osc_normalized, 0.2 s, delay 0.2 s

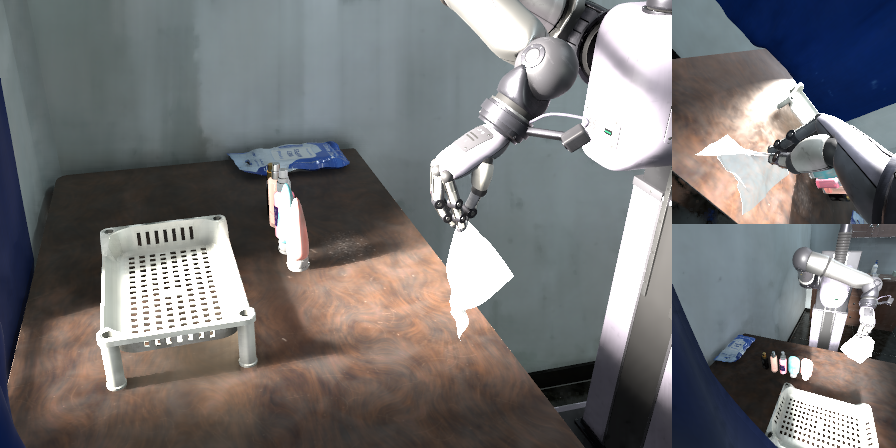R 406 148 938, 0 -1 -100, 100 0 0, 0, tips 13 33 105, 21 39 105, 3 40 107, -10 38 102. Camera 738 835 1325, -22 -86 -46, -97 25 0

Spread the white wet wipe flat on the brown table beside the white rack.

[0.075, -0.045, -0.055, 0.000, 0.000, 0.000, 1.00, 0.000, 0.000, 0.000, 0.000, 0.000, 0.000, 0.000, 0.000, 0.000, 0.000, 0.000, 0.000]
